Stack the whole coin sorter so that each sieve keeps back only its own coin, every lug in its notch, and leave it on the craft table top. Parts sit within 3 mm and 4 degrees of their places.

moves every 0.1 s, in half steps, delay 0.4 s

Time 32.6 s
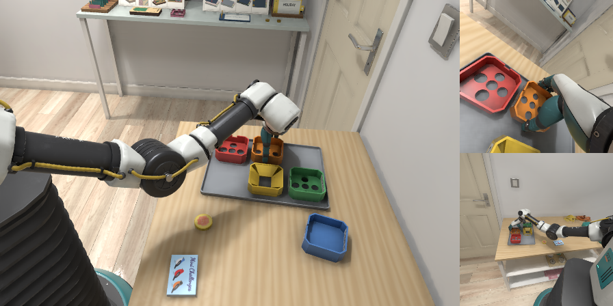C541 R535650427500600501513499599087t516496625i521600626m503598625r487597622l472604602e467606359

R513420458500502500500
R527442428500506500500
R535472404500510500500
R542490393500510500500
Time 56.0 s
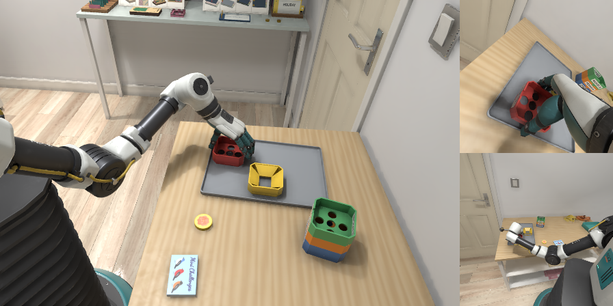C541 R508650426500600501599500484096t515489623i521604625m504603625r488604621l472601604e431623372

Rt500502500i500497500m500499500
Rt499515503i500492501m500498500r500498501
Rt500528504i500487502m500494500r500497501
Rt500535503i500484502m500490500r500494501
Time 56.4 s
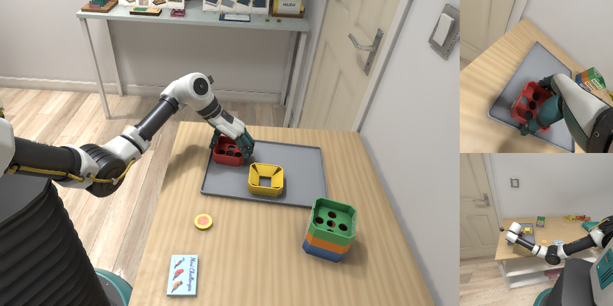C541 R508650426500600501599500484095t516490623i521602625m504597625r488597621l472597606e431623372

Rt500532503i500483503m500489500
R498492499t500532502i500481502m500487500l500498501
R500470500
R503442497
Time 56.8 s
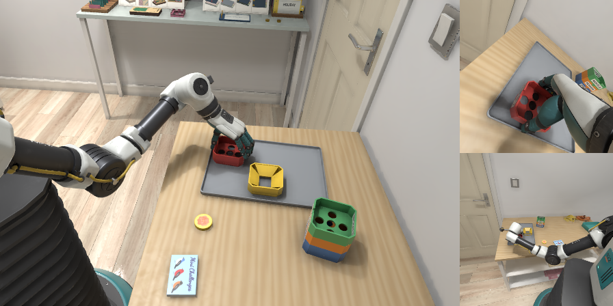C541 R508650426501600500599500484088t516495625i520599625m504598625r487597622l472595607e431623372

R512418485500494500500
R523414467500486500500
R544430443500470500500
R559452422500454500500t498533501
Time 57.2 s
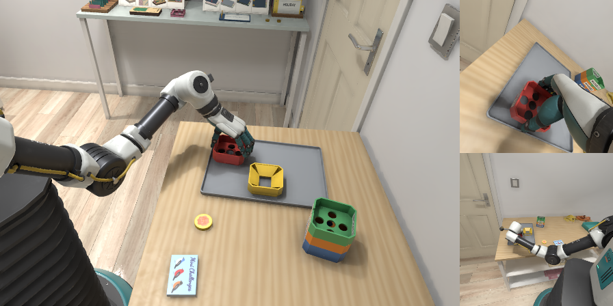C541 R508645426501600501599500484088t516495625i520598626m504597625r487597622l472594608e432622373

R567468408498446499500
R568472404500446500500
R570472405500448500500
R572472405500448500500
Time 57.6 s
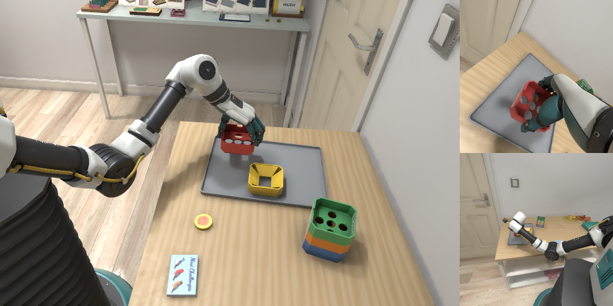C541 R516632416500600501600500503087t516495625i520598626m504597625r487597622l472594608e441623366

R572470405500446500500
R572468405502446501500
R573468403502446501500
R571470403502446501500
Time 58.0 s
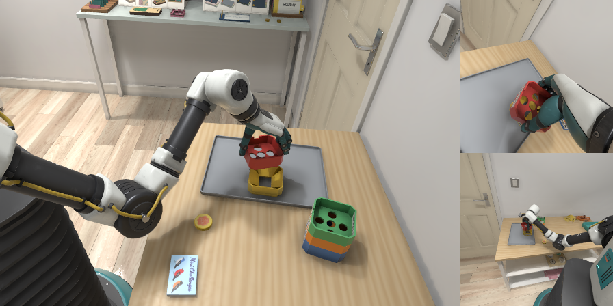C541 R531628397500600500592500539087t516495625i521597626m504597625r487597622l472594608e460622339

R568476406502448501500
R569482408502450501500
R571490411502452501500t498531502r501493501
R570494413502454501500
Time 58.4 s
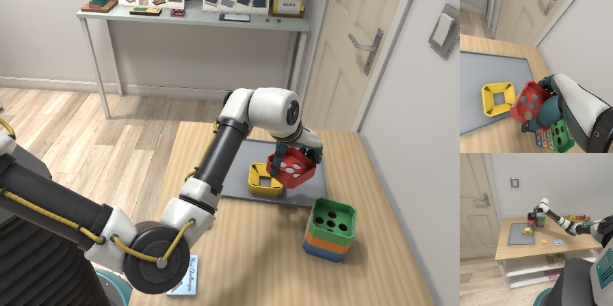C541 R543624381500600499575500566087t516495625i521597626m504597625r487597622l472594608e474609314

R555502430502462501500
R533512453500474500500
R513512474501486498500r501494500
R503504488499494498500
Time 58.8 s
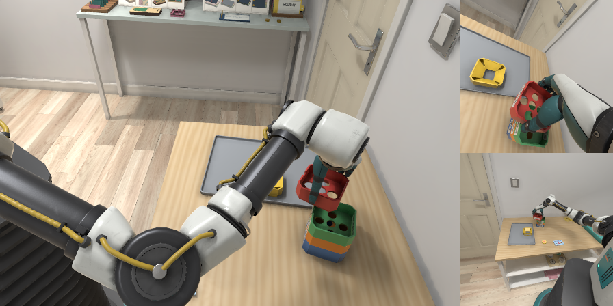C541 R559621360499600500544500590087t515494625i521597626m504597625r487596622l472594608e482588299

hold
hold
hold
R489498495497500512500
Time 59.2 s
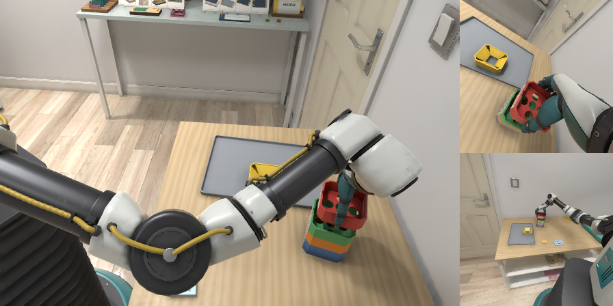C541 R564623354499600501533500595087t515494625i521597626m504597625r488597622l472593608e484588304

R484498492494500523500
R485500494495498519500t500532502
R490504497
R494508498
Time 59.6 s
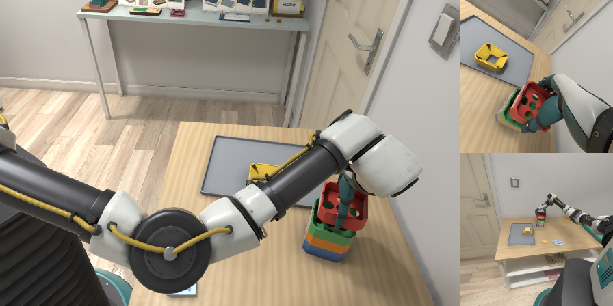C541 R564623354499600500532500595087t515494625i521597626m504597625r488597622l472594608e484588305

R496508499500500500500
R498504499
R501500502501500498500
R501500502502500494500
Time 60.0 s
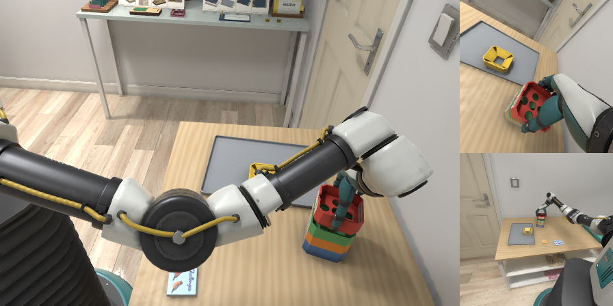C541 R562625353489599497531506595087t515494625i521597626m504597625r488597622l472594608e485587311

R498502499504500491500
R495504495505502487500
R491504494507502487500
R489504495505500489500
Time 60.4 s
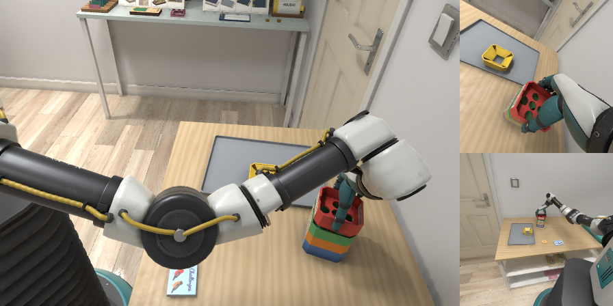C541 R563627353489599497531506595087t515494625i521597626m504597625r488597622l472593608e485588313

R489504495504500493500
hold
hold
R494498498500500500500t501531502m501487500r500493501
